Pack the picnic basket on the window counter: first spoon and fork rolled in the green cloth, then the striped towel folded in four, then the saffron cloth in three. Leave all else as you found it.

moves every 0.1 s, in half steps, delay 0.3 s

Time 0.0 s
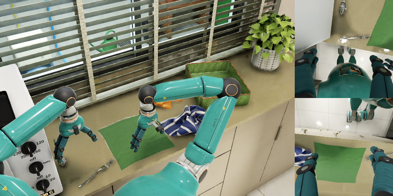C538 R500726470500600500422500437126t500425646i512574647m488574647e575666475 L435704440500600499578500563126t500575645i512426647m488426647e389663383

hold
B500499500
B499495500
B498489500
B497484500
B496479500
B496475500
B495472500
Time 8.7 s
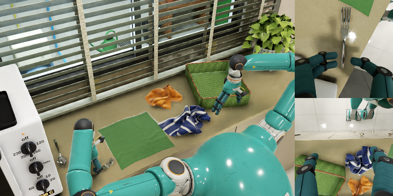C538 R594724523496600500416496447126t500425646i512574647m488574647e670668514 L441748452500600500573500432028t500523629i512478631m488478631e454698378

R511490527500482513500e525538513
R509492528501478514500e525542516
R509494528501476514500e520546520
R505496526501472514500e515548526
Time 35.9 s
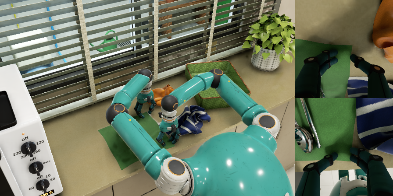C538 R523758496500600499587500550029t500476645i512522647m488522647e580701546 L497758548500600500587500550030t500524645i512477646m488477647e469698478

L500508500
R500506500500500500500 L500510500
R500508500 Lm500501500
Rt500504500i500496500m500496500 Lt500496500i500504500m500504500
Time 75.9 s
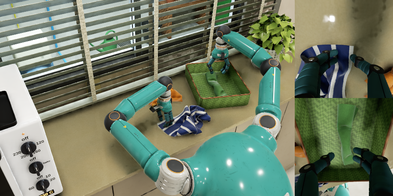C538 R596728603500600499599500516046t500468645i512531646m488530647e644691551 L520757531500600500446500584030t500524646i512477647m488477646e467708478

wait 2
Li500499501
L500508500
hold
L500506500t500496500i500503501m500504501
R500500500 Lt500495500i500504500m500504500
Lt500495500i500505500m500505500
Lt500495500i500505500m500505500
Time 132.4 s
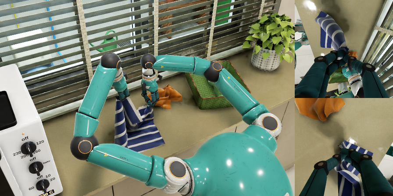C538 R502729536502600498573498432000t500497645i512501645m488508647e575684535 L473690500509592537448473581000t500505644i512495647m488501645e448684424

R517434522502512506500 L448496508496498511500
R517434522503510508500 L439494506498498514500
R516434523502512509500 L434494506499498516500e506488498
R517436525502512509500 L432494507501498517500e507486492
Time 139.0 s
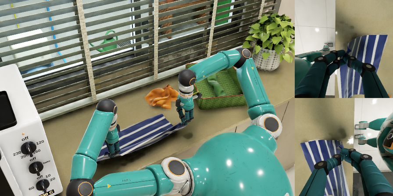C538 R541730502500600501551500414000t500497645i512501645m488508647e604672542 L463730457500600500449500586000t500506644i512495646m488501645e450695387

hold
hold
hold
hold
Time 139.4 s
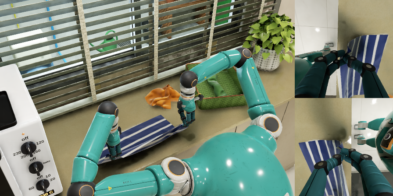C538 R542730501500600501551500414000t500497645i512501645m488508647e604671542 L465731455500600500449500586000t500506644i512495646m488501645e451695385

R492502509 L492502506
R480506520500498500500 L483504513500498500500
R466510534500496500500 L470510526500496500500
R453514547500496500500 L460514536500494500500
R449522555500496500500 L455520543
R451528558500496500500e476522506 L454526548500496500500
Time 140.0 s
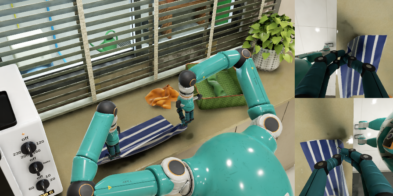C538 R540731503500600501551500414000t500497645i512501645m488508647e603672543 L463731456500600499448500586000t500506644i512495646m488501645e450695386

R457532561 L456532554
R459538562 L458536557
R464544561 L461542558e487500545
R464546558 L463546557
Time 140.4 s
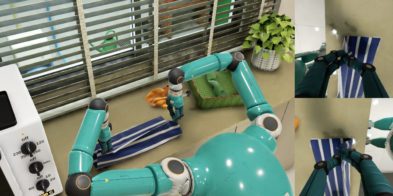C538 R529735514501600500554499416000t500497645i512501645m488508647e598678544 L453736466501600499445501584000t500506644i512495646m488501645e447695393

R466550554 L466548554
R471554548 L468554547501500502500
R478550537 L477548536
R486542524 L484542522
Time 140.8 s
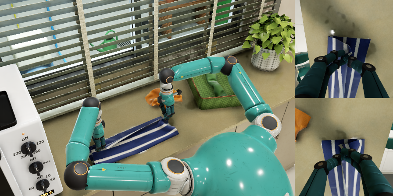C538 R521744527501600500554499416000t500497645i512501645m488508647e593685546 L445745478501600499445501584000t500506644i512495646m488501645e444695404

R493530511 L491532512
R498520504 L497520502
hold
hold
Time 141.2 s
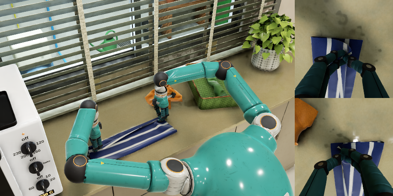C538 R515755535501600500554499416000t500497645i512501645m488508647e589692547 L439756486500600499445501584000t500506644i512495646m488501645e442698412

R500502500
hold
hold
hold
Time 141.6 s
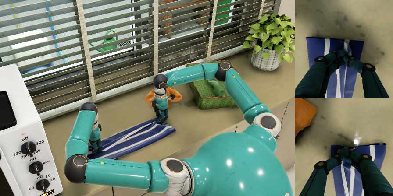C538 R515757536500600500554500416000t500497645i512501645m488508647e589693548 L439758487500600500445500584000t500506644i512495646m488501645e442699412

L500502500
hold
L500504500
Ri500496498m500490496
R500502503t500501498i500503500m500497497 L497502502t500500499i500501498m500497500
R498502504t500487500i500515501m500509499 L496500505t500512501i500489500m500483502
R496502505t500478501i500519501m500517499 L496500505t500520501i500480500m500475502
R496500505t500475502i500521502m500518501 L496498505t500522502i500479501m500475502
R496500505t500478501i500516501 L496498505t500514501i500486501m500480501
R496502505t500484500m500506500 L496500505t500506500i500494500m500486500
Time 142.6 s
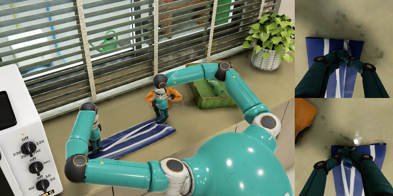C538 R515757536500600500554500416000t500496644i512503645m488509646e589693548 L439758487500600499445500584000t500507644i512493646m488498644e442699412

R496502505t500489500 L496502505t500501500m500490500
R496502505 L496502505
R496502505t500502500i500498500m500497500 L496502505
R496502505t500510499i500494499m500494499 L496502505m500498500
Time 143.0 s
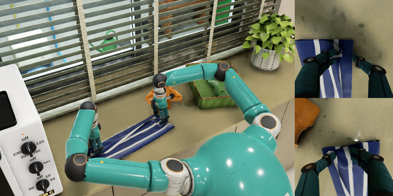C538 R514757537500600500554500416037t500471645i512524646m488526647e588694548 L438758488500600500445500584036t500527645i512474647m488473646e442699414

R496502505t500515498i500490498m500491498 L496504505m500500501
R496502505i500492498 L496504505m500502500
R498502504t500508499i500494499m500494499 Lm500504501
Rt500503500i500497500 Lm500505500
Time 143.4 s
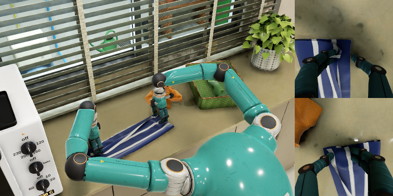C538 R513757538500600500554500416039t500468645i512524646m488524646e588694547 L437758489500600499445500584039t500527645i512473647m488468646e442699415

Rt500500501i500499501m500499501 Lm500505500
Lm500505500
Rt500498501 Lm500505500
Ri500500501
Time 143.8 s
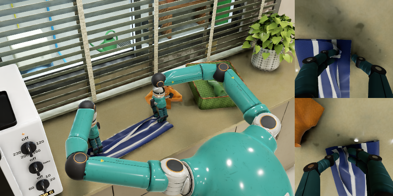C538 R513758539500600500554500416019t500480643i512517645m488516645e587694547 L437758490500600499445501584038t500527645i512474647m488469646e442700415

Lm500504501
R498498501t500498501m500501501 L498500501
R498486501t500497501i500504501m500503501 L498486501
R498470497500498500500t500494501i500508501m500508501 L500470500
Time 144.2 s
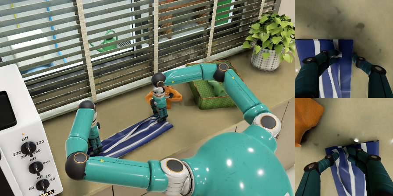C538 R513757539500600500554500416020t500479644i512516645m488517646e587694547 L437758490500600499445501584036t500527645i512474647m488474646e442700415

R494454492500490500500t500493500i500511500m500510500 L500452497m500499500
R489450483500480500500i500509500m500509500 L498444494
R479458473500470500500t500497500 L494448492500502500500m500498499
R473470465500460500500 L494456492500504500500
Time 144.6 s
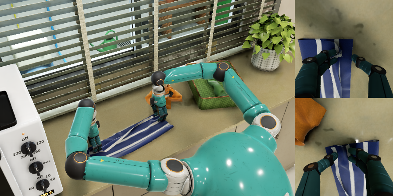C538 R513754539500600500555500416026t500476645i512519646m488519646e587693547 L437755490500600499445501584035t500527645i512474647m488476647e442699416

R471478462500454500500 L493462491500504500500
R471480459500454500500 L491466489500504500500m500499500
R469480460500454500500 L493466488
R469482460500452500500 L494466489500502500500
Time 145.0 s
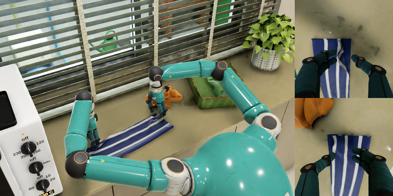C538 R509745534500600500572500430040t500471645i512528646m488528647e583689543 L436744489500600500446500584036t500527645i512474647m488475647e443697415

R468486462500452500500 L494468489501504502500
R468492462501454502500 L495470486
R466500463500454503500 L495474484
R466504466498452501500 L498478484
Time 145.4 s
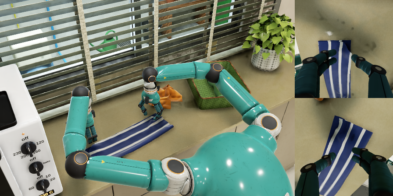C538 R502741525501600500592500460040t500471645i512528647m488528647e576689538 L434736486500600500448500586036t500527645i512474647m488474646e443695414

R464508467500452500500 L499480483
R464510467500452500500 L499480483
R464510467500454500500 L499480483
R464510467500454500500 L498482481
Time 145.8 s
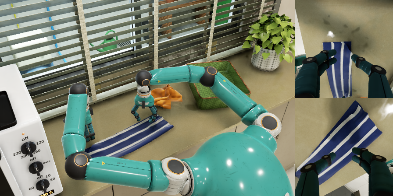C538 R495740517500600500600500496040t500471645i512528647m488528647e568690532 L433730483499600501449499586036t500527645i512474647m488474646e444694412

R467510467500454500500 L499482483
R470510470501460502500 L501482484
R477508480501470502500 L500488487
R485504487500480500500 L499492493
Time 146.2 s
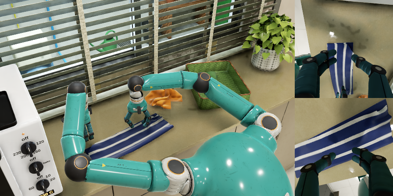C538 R487742509500600500595500531040t500471645i512528647m488528647e560693524 L433726479499600500449499586036t500527645i512474647m488474646e444693409

hold
hold
R500502500
R497510502498498501500
